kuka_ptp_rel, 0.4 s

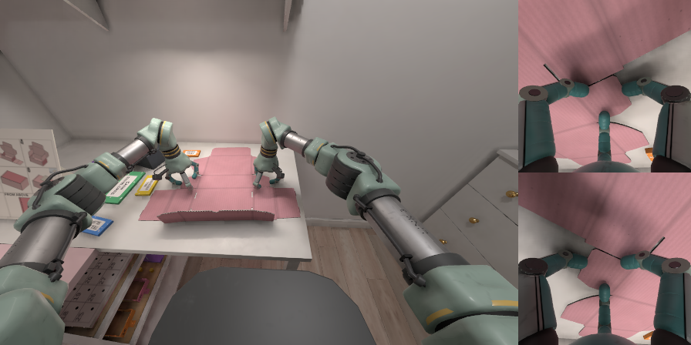R joints 82 1 -85 46 -125 100 100, 623 13 4, -1 12 -99, -6 99 12, 51, tips 0 -35 133, 29 16 133, -29 16 133. L joints 72 39 -65 66 -140 113 80, 603 317 4, 1 -12 -99, -7 99 -12, 50, tips 0 35 133, 28 -16 133, -28 -16 133. Torso joints 255. Base. Camera 109 5 518, 75 3 -67, 5 -100 0

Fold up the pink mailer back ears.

R: PTP_REL {A1 0.15, A2 -0.98, A3 -0.10, A4 -1.05, A5 0.08, A6 -0.02, A7 -0.25}
R: GRIP(39.0)
R: SET_thumb({thumb_x 0.0, thumb_y 2.2, thumb_z 0.5})
L: PTP_REL {A1 0.00, A2 -0.59, A3 -0.07, A4 0.11, A5 -0.15, A6 0.04, A7 0.67}
L: GRIP(38.2)
L: SET_thumb({thumb_x 0.0, thumb_y -2.0, thumb_z 0.3})
